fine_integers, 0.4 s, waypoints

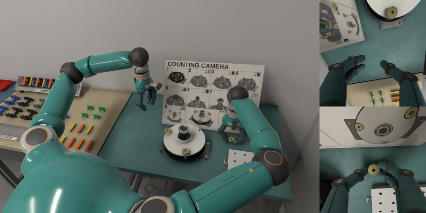R 611 -225 18, 0 0 -100, 35 -94 0, 18, tips 0 -18 145, 12 19 146, -12 16 147. L 512 130 141, 0 0 -100, -100 -8 0, 33, tips 0 26 145, 12 -25 147, -12 -25 147. Base. Camera -59 -406 789, 59 48 -65, 57 -82 -9
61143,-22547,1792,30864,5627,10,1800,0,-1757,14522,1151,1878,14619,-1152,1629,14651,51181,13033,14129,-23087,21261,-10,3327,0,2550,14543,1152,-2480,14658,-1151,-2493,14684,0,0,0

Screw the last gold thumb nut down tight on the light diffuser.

61136,-22548,2807,30864,5625,12,297,0,-759,14175,1151,1178,14419,-1152,802,14371,51165,13033,14147,-23060,21294,-4,3349,0,2581,14550,1151,-2513,14654,-1151,-2459,14681,1,-1,0
